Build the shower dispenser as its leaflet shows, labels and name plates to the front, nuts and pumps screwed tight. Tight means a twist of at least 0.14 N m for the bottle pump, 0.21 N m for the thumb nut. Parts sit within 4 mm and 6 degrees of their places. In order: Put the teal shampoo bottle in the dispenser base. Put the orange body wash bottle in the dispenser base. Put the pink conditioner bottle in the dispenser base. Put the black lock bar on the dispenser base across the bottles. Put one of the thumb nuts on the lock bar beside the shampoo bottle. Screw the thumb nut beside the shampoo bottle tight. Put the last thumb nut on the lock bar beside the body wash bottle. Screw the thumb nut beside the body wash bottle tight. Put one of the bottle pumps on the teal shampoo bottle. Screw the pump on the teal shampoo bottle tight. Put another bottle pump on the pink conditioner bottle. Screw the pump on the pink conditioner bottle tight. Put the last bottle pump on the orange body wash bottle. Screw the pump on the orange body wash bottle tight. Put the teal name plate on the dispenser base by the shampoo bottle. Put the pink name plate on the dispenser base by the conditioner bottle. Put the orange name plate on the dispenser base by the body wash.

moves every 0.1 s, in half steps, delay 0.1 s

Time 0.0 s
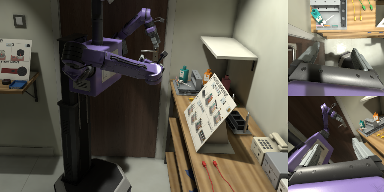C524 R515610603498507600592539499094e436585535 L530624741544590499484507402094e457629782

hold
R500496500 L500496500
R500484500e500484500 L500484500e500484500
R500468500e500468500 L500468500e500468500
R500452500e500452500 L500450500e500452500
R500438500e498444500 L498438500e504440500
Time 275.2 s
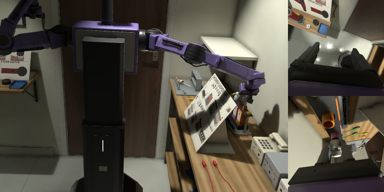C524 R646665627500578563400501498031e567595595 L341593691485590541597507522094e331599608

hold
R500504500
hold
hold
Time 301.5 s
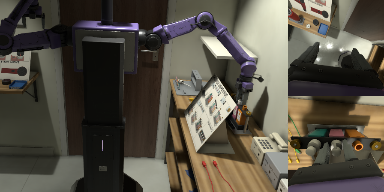C524 R646671626500600499528499404040e583564647 L341594691485590541597507522094e331599608

R500482500500478500500
R500478500500450500500
R500482500500418500500e493486486
R498492500500392500500e495492480
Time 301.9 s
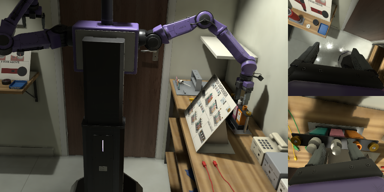C524 R647669626500600499534499406064e583562647 L341594691485590541597507522094e331599608

R500498500500378500500
R500500500500372500500
R500500500500370502500
R500500500500370502500
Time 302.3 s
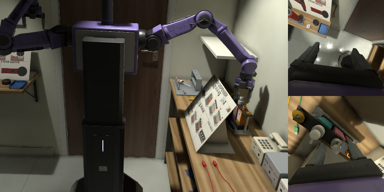C524 R646667626501600500586499449064e582561643 L341594691485590541597507522094e331599608

R500498500500370500500
R500498500500370500500
R500500500500370500500
R500500500500370500500
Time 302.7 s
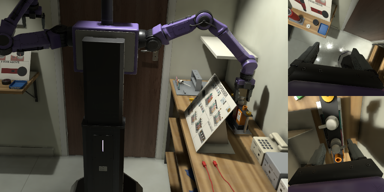C524 R646667626501600500598499521064e581561636 L341594691485590541597507522094e331599608

R500500500500370500500
R500500500500370500500
R500500500498370500500
R500500500498370500500
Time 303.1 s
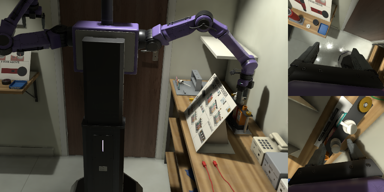C524 R646667626501600500558499581064e579561629 L341594691485590541597507522094e331599608

R500500500498370500500
R500500500500370502500
R500500500500370502500
R500506500500386500480
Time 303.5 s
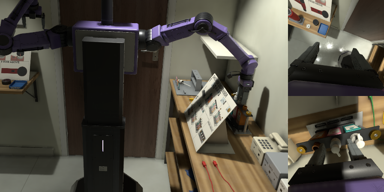C524 R646667626501600500488500599064e578563622 L341594691485590541597507522094e331599608

R500518500498410500500
R500522500498442500500
hold
R500508502500488500500
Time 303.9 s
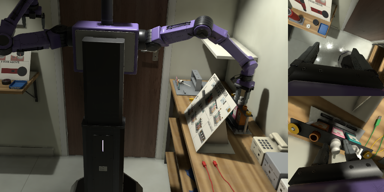C524 R646669626500600500437501578044e578567617 L341594691485590541597507522094e331599608

R500502500
hold
hold
R500500500500500500460
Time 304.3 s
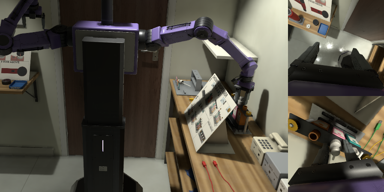C524 R646670626500600500433501574044e578568617 L341594691485590541597507522094e331599608

R500500500500500500460
R500500500500500500465
hold
R500500500500522500500
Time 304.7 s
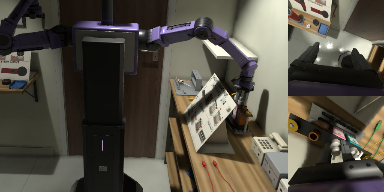C524 R646670626500600500433501574031e578568617 L341594691485590541597507522094e331599608

R500500500500562500500
R500500500500600500500
R500500502500620500500
R500500502500628498500
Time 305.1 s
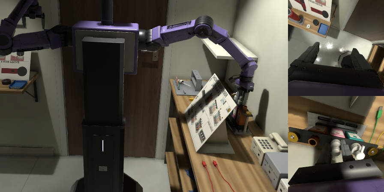C524 R646670626500600500463501593031e578566620 L341594691485590541597507522094e331599608

R500500502500630498500
R500500500502632499500
R500500500502634500500
R500500500502634500500
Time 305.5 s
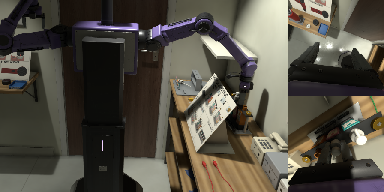C524 R646671626501600499526501596031e580564627 L341594691485590541597507522094e331599608

R500500502502634500500
R500500502500632498500
R500500502500632498500
R500500502500632498500
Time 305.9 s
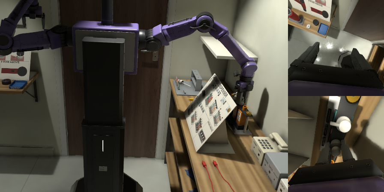C524 R646671626500600499590500543031e581563634 L341594691485590541597507522094e331599608

R500500500502634499500
R500500500502634499500
R500500500502632500500
R500500500500632500500
